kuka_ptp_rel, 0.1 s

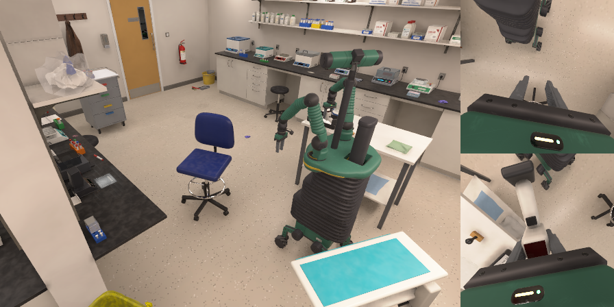R joints 50 14 5 110 -1 53 -13, 344 -482 231, 4 -2 -100, 52 85 0, 44. L joints 46 14 48 132 -17 40 14, 368 206 164, 0 1 -100, 0 100 1, 42. Torso joints 708. Base. Camera -622 1744 1261, 60 -60 -54, -71 -71 0

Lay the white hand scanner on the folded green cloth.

R: PTP_REL {A1 0.00, A2 -0.18, A3 0.01, A4 0.17, A5 0.01, A6 -0.03, A7 0.00}
R: GRIP(20.7)
L: PTP_REL {A1 0.19, A2 -0.10, A3 0.04, A4 0.10, A5 0.13, A6 -0.07, A7 -0.23}
SET_base({forward -19.5, left -25.3, turn_left -1.36})
